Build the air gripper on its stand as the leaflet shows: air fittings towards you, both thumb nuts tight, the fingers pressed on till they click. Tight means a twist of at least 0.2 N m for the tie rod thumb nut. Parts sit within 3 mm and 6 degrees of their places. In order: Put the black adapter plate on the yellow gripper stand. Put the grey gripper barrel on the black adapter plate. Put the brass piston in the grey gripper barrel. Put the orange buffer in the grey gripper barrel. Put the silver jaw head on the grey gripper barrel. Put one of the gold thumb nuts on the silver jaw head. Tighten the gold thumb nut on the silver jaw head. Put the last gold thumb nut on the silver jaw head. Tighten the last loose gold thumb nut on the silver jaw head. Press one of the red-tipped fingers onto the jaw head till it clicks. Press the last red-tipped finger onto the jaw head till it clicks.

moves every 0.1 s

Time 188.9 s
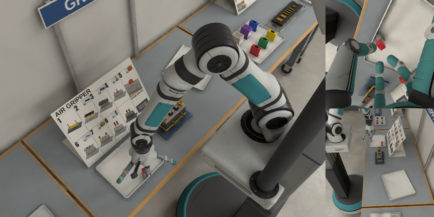C554 R482781379500600500466501594030t500477647i613463629m514518647r486519647l387463629e532629385

R497513498t500497500m502503500r498503500
R498520498500499500500
R499521499m501502500
R500516500
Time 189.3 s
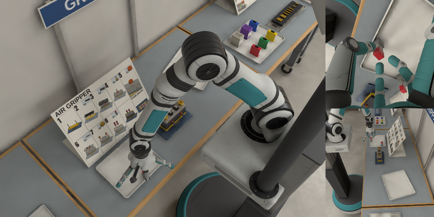C554 R481788378501600500465501594036t500474647i613463629m515521647r485521647l387463629e526634384

R501509501501500501500
hold
R502500500
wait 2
Rt500503500m498497500r503496500
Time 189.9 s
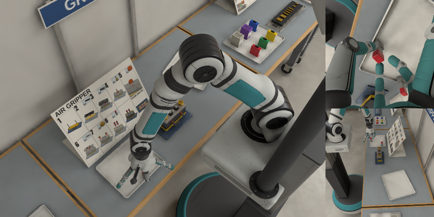C554 R481791378500600500465500594036t500474647i613463629m515521647r484521647l387463629e524636384

Rt500505500m497496500r504495500
Rt500505500
Rt500505500m497496500r504495499
Rt500505500m497496500r504495499
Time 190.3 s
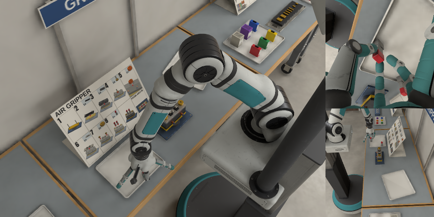C554 R481791378500600500465500594025t500479647i613463629m513517647r488517647l387463629e524636384

Rt500505500m497496500r503495500
Rt500501500m497496500r500499500
Rt500499499m497495499
Rt500506497m498497498r503495497
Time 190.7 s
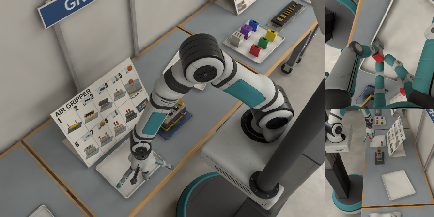C554 R481791378500600500465500594021t500480647i613463629m510514647r489515648l387463629e524636384

Rt500515492i497501502m494492494r509489493l504501504
Rt500520489i494502505m492489492r510486491l506502505
Rt500518490i494502505l506502505
Rt500517491i494502505l506502505
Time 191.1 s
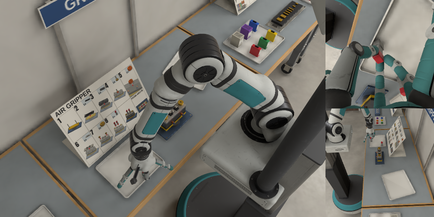C554 R481791378500600500465500594017t500483646i609465632m508513646r490514647l391465633e524636384

R502496501i494502505r509486491l506502505
R503490502t500516491i494502505m494488492l506502505
R506481510499498500500i494502504l506502504
R510473520499496500500i494502504l506502504
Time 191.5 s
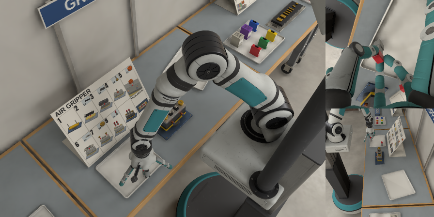C554 R482787380500600500464500593016t500484646i602467638m509512645r490514647l399467639e527633385

R516468532500493500500i494502504m494490494r509485491l505502503
R521467542501491500500i493502504m494496497r510484490l506502503
R524469549500491500500t500518489i494502504m492496496r512482488
R526473553500490500500t500519488m491494495r513480486l505501503
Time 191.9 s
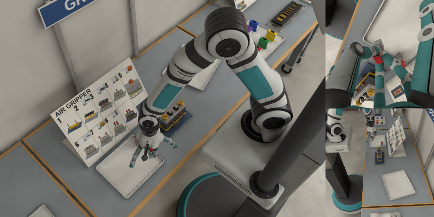C554 R489774397499600499453500588014t500485646i594469643m508508644r489514647l406469643e541623395

R527478555501490499500t500521486i497501502m490492493r515478484l505502502
R527481555501490499500i499500500m490492493
R527482556501490499500r516478483l503501501
R527483557501490500500t500520487m491493493
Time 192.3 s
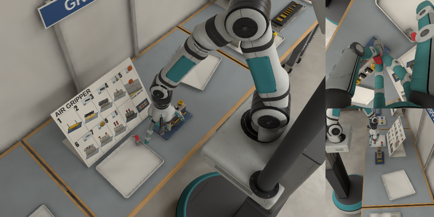C554 R499766417500600499442501581013t500486645i592470644m507509644r488514647l411471645e553617403

R528485557501490500500i498501500
R528489557501490499500
R525494551501491499500i497501501m491494494r517478482
R520500542501493499500
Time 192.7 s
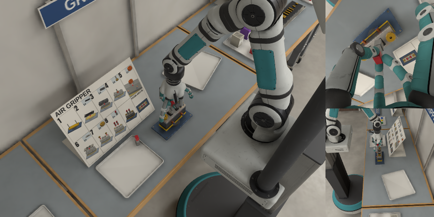C554 R511761443500600499429500571013t500486645i590471644m507509644r488514647l411471645e561615410

R514504528501495499500
R507505515t499520487m490495494r517477481
R503504505t499517489m491497496r516479483l501500501
Rt499513492m494501498r514481486
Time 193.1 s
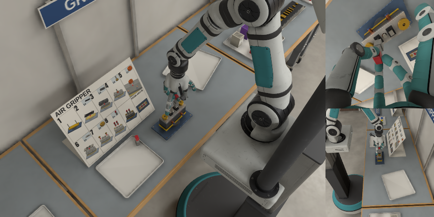C554 R515762451500600499426501568013t500486645i589471645m507509644r488514647l411471645e560616414

Rt499513493
Rt499513492m494500498r515481485
Rt499513493r516481485
R502499500501497501500
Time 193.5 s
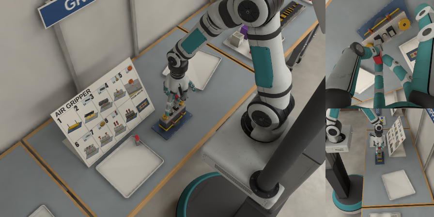C554 R515763451501600500426501568014t500485645i589471645m507510644r487514648l411471646e560616414

R502499499503491502500
R502499498504487502500t499513492r516481484
R502499498505486502500t499513493r517480484
R503500498505487502500t499513493m494500499
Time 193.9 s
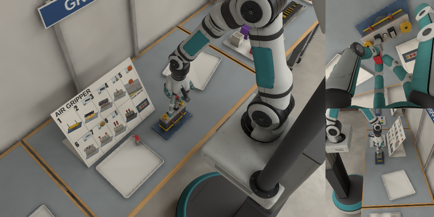C554 R515763451498600505416495555014t500485646i589471645m507510644r488514647l411471646e561616413

R503500498504487502500t499513493
R502499498503489502500t499513492r517480483
Rt498513492
Rt498513492m494501498
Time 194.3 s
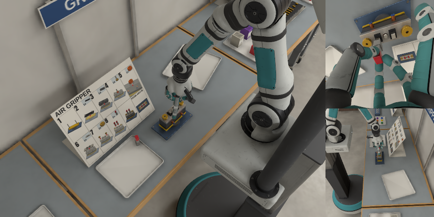C554 R515763450494599509410491542014t500485646i589471645m507510645r488514647l411471646e563615411

Rt498512493r518479482
Rt498512493
R502500500t498512493
R503501499499501502500t498512493m494501499
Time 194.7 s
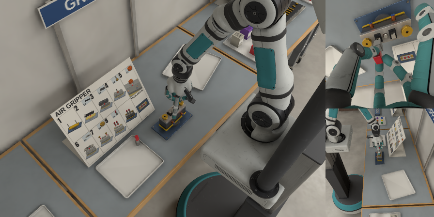C554 R515763450494599509410491542014t500485646i589471645m507511645r488514647l411471646e563615411

R503503499498501503500t498512493r518479481
R502503500t498512493r519478481
R502504500t498512493
R501504500t498512493
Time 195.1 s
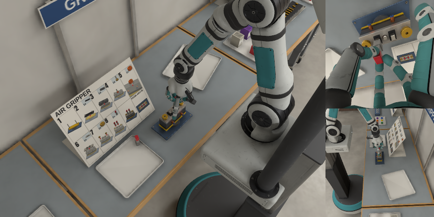C554 R516764450492599507410489543014t500485646i589471645m507511645r489514647l411471646e562615412

R501505500t498512493m494501499
R501504500t498512493
R502504500t498512493
R502504500t498512493
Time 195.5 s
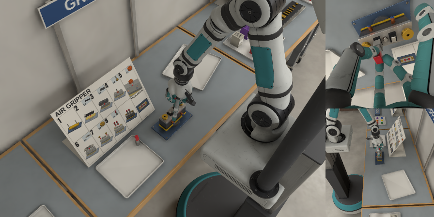C554 R516766450492599507410490543015t500485646i589471645m507511646r489514647l411471646e561616414

R501505500t498512493m494501498
R501505500t498512493
Rt498513493m493500498r519477480
R502503499t498514492m492498497r520475477
Rt498516490m491496496r521474475
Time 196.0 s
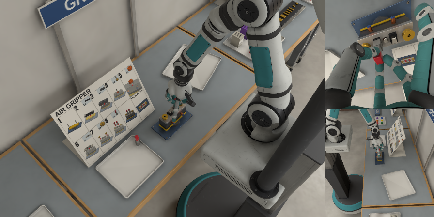C554 R515768450492599507410489543014t500486645i589471645m507511645r489515647l411471646e559617415

Rt498517489m491496495
Rt498517489r520475477
R501499500t498517490r520476479
Rt498516490r520476478
Rt498516490m491497496r521474475
Rt498516490r522473475
Rt498515491m493496497r517479483
R502501500t499507497m496499499r510488492
